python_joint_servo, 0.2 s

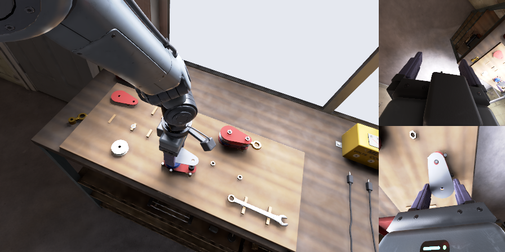R joints -1 129 -59 110 -24 21 36, 202 -652 88, 0 0 -100, -91 42 0, 56. L joints 129 -3 -115 66 -84 46 153, 527 -7 349, 0 0 -100, 0 -100 0, 94. Torso joints 547. Camera -86 -631 632, 57 -10 -82, -5 -99 9
right.servo_j([-0.023, 2.244, -1.033, 1.915, -0.421, 0.362, 0.622])
right.gripper.move(0.056)
left.servo_j([2.252, -0.057, -2.009, 1.155, -1.458, 0.805, 2.673])
left.gripper.move(0.094)
torso.move(0.547)

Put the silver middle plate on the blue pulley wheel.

right.servo_j([-0.024, 2.241, -1.033, 1.914, -0.421, 0.360, 0.622])
right.gripper.move(0.046)
